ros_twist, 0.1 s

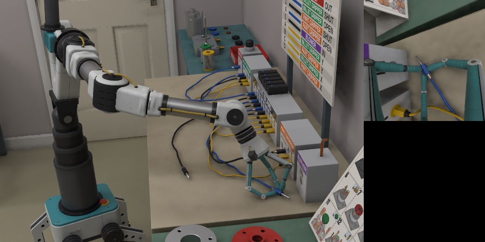R 462 -874 -11, 29 -48 -83, -43 71 -56, 15, tips 0 -13 165, 13 6 166, -12 5 166. Base. Camera -253 -1905 877, 33 83 -45, 91 -40 -6

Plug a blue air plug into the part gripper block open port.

twist: {linear: {x: 0.003, y: 0.001, z: 0.011}, angular: {x: 0.00, y: 0.00, z: 0.00}}
gripper: {position: 0.000}
thumb: {thumb_x: 0.000, thumb_y: 0.012, thumb_z: -0.007}
index: {index_x: -0.011, index_y: -0.005, index_z: -0.002}
middle: {middle_x: 0.000, middle_y: 0.000, middle_z: 0.000}
cmd_vel: {linear: {x: 0.000, y: 0.000}, angular: {z: 0.00}}
